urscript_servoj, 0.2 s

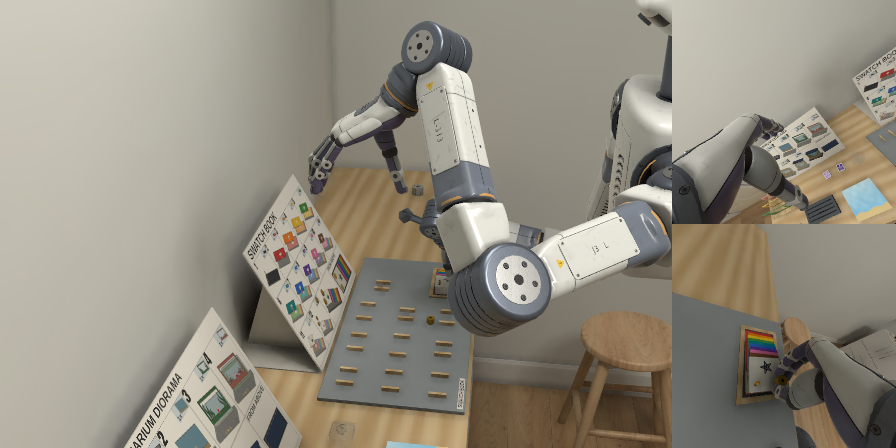R joints 6 10 4 95 -27 -115 105, 405 -400 51, 0 0 -100, -50 -87 0, 10, tips 15 34 125, 24 59 125, 6 59 125, -10 43 56, -22 42 50. L joints 81 45 -36 111 65 -115 45, 519 248 549, 0 0 -100, -100 0 0, 96, tips 15 12 123, 21 -106 124, 4 -106 125, -13 -107 122, -28 -104 102. Torso joints 832. Base. Camera 329 1364 1015, 18 -89 -42, -98 -19 -2
servoj([0.1088, 0.1707, 0.0623, 1.6539, -0.4679, -2.0116, 1.8385]) # right
rq_move(230) # right
set_thumb([0.015, 0.034, 0.125]) # right
set_index([0.024, 0.059, 0.125]) # right
set_middle([0.006, 0.059, 0.125]) # right
set_ring([-0.010, 0.043, 0.056]) # right
set_little([-0.022, 0.042, 0.050]) # right
servoj([1.4145, 0.7919, -0.6318, 1.9431, 1.1411, -2.0093, 0.7939]) # left
rq_move(0) # left
set_thumb([0.015, 0.012, 0.123]) # left
set_index([0.021, -0.106, 0.124]) # left
set_middle([0.004, -0.106, 0.125]) # left
set_ring([-0.013, -0.107, 0.122]) # left
set_little([-0.028, -0.104, 0.102]) # left
set_torso([0.832])
set_base([0.000, 0.000, 0.0000])

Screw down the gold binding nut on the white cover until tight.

servoj([0.1098, 0.1713, 0.0633, 1.6517, -0.4663, -2.0118, 1.8358]) # right
rq_move(255) # right
set_thumb([0.015, 0.037, 0.123]) # right
set_index([0.024, 0.058, 0.125]) # right
set_middle([0.007, 0.058, 0.125]) # right
set_little([-0.021, 0.042, 0.051]) # right
servoj([1.4151, 0.7905, -0.6324, 1.9435, 1.1407, -2.0101, 0.7951]) # left
